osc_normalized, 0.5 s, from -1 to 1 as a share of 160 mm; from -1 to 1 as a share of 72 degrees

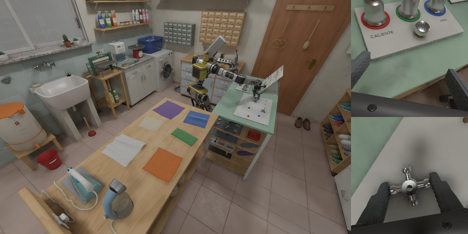R 355 -600 873, 28 -9 -95, -30 -95 0, 58. L 519 -142 952, -11 -77 -63, -99 14 0, 110. Base. Camera -1332 -1322 1797, 44 64 -63, 83 -56 1

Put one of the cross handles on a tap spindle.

[0.044, 0.090, 0.335, -0.001, -0.001, -0.027, 0.05, 0.000, 0.000, 0.000, 0.000, 0.000, 0.000, -1.00, 0.000, 0.000, 0.000]
